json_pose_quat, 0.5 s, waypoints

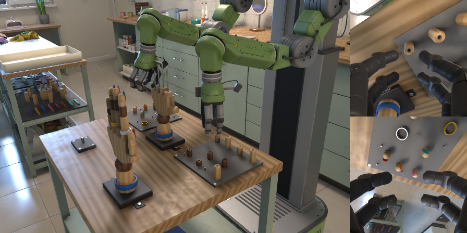R 510 -217 893, 8 -18 -98, 91 41 0, 38, tips 18 -28 131, 18 26 131, -18 25 131, -18 -25 131. L 457 124 846, 0 0 -100, 49 87 0, 27, tips 19 22 147, 18 -22 147, -18 -22 147, -18 22 147. Base. Camera 1010 800 1269, -48 -78 -40, -84 54 -5
{"right": {"position": [0.510, -0.217, 0.893], "rotation": [0.085, 0.541, 0.835, -0.052], "gripper": 0.038, "thumb": [0.018, -0.028, 0.131], "index": [0.018, 0.026, 0.131], "middle": [-0.018, 0.025, 0.131], "ring": [-0.018, -0.025, 0.131]}, "left": {"position": [0.457, 0.124, 0.846], "rotation": [0.002, -0.253, -0.967, 0.001], "gripper": 0.027, "thumb": [0.019, 0.022, 0.147], "index": [0.018, -0.022, 0.147], "middle": [-0.018, -0.022, 0.147], "ring": [-0.018, 0.022, 0.147]}, "base": [0.000, 0.000, 0.000]}

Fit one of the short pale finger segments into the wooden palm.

{"right": {"position": [0.478, -0.198, 0.845], "rotation": [0.082, 0.742, 0.659, -0.090], "gripper": 0.032, "thumb": [0.018, -0.024, 0.131], "index": [0.018, 0.024, 0.131], "middle": [-0.018, 0.024, 0.131], "ring": [-0.018, -0.024, 0.131]}, "left": {"thumb": [0.019, 0.021, 0.147], "middle": [-0.018, -0.022, 0.146], "ring": [-0.018, 0.021, 0.146]}}
